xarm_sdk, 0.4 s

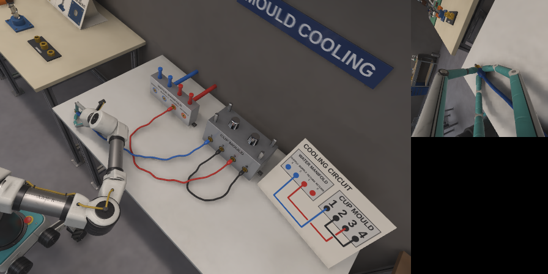R 529 -84 18, 20 78 -59, -15 -57 -81, 14, tips 0 -12 198, 14 6 199, -12 5 199. Base. Camera 63 -832 1030, 57 16 -81, 49 -85 18
arm.set_servo_cartesian([529.4, -83.8, 17.6, -126.1, 0.1, -14.5])
arm.set_gripper_position(68)
arm.move_thumb(0.0, -11.6, 198.5)
arm.move_index(14.1, 6.2, 199.4)
arm.move_middle(-12.3, 4.9, 199.2)
base.move(0.0, 0.0, 0.0)

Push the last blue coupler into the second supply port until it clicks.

arm.set_servo_cartesian([537.7, -94.5, 51.8, -126.0, 0.1, -17.7])
arm.set_gripper_position(0)
arm.move_thumb(0.0, -9.6, 197.5)
arm.move_index(6.1, 1.9, 196.3)
arm.move_middle(-4.3, 1.9, 196.1)
base.move(0.1, 0.0, 0.0)
